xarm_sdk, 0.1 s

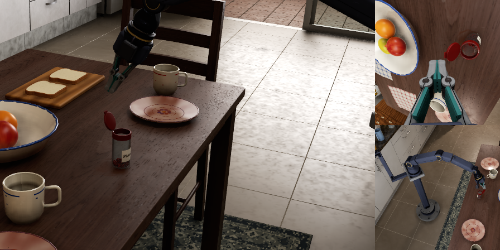R 571 490 195, 27 32 -91, -60 -68 -42, 0. Camera -691 971 687, 81 -44 -39, -45 -89 7
arm.set_servo_cartesian([571.3, 490.4, 195.0, -155.4, 0.3, -41.2])
arm.set_gripper_position(0)

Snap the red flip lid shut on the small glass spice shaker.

arm.set_servo_cartesian([590.4, 504.2, 179.0, -152.5, 0.9, -45.1])
arm.set_gripper_position(1)
